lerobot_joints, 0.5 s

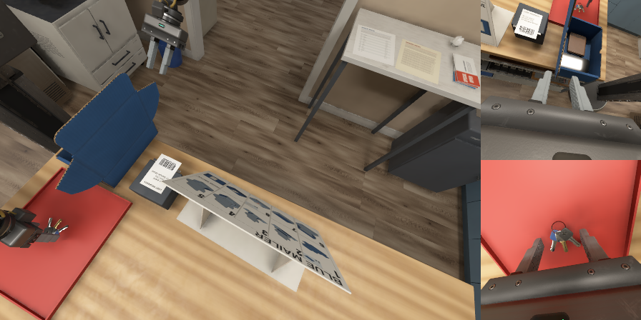R joints 107 36 -126 94 -63 12 57, 553 -324 37, 0 0 -100, -100 -1 0, 64. L joints 113 34 -118 69 -44 59 -118, 637 206 241, -6 -71 -70, -100 0 9, 33. Torso joints 756. Base. Camera 1047 -154 677, -13 41 -90, 90 42 7
{"right_j1.pos": 106.8, "right_j2.pos": 35.9, "right_j3.pos": -125.7, "right_j4.pos": 94.3, "right_j5.pos": -63.5, "right_j6.pos": 11.6, "right_j7.pos": 56.6, "right_grip.pos": 58, "left_j1.pos": 113.2, "left_j2.pos": 33.9, "left_j3.pos": -118.2, "left_j4.pos": 69.3, "left_j5.pos": -44.2, "left_j6.pos": 58.8, "left_j7.pos": -118.2, "left_grip.pos": 30, "t1.pos": 755.7, "forward.pos": 0.0, "left.pos": 0.0, "turn_left.pos": 0.0}

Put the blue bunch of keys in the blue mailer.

{"right_j1.pos": 105.3, "right_j2.pos": 35.4, "right_j3.pos": -125.6, "right_j4.pos": 93.8, "right_j5.pos": -62.6, "right_j6.pos": 10.6, "right_j7.pos": 56.7, "right_grip.pos": 55, "left_j1.pos": 113.2, "left_j2.pos": 33.9, "left_j3.pos": -118.2, "left_j4.pos": 69.3, "left_j5.pos": -44.2, "left_j6.pos": 58.8, "left_j7.pos": -118.2, "left_grip.pos": 30, "t1.pos": 755.7, "forward.pos": 0.0, "left.pos": 0.0, "turn_left.pos": 0.0}
